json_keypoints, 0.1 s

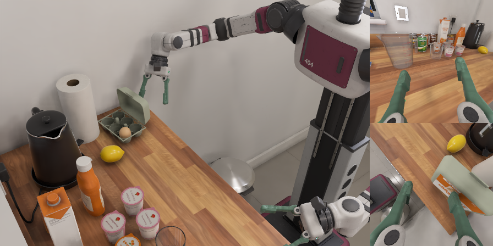R 465 -427 110, 46 36 -81, 61 -79 0, 80. L 521 232 111, 89 -43 -13, -37 -87 32, 100. Camera 1052 594 993, -44 -62 -65, -81 58 0
{"right": {"points": [409.8, -470.9, 207.1, 434.5, -387.7, 110.2, 496.0, -467.1, 109.7]}, "left": {"points": [413.8, 284.2, 127.0, 498.3, 180.0, 130.6, 543.2, 284.2, 91.6]}}

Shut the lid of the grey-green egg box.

{"right": {"points": [447.0, -466.1, 211.1, 471.8, -383.0, 114.1, 533.3, -462.4, 113.8]}, "left": {"points": [414.0, 284.5, 126.9, 498.5, 180.3, 130.5, 543.4, 284.5, 91.5]}}
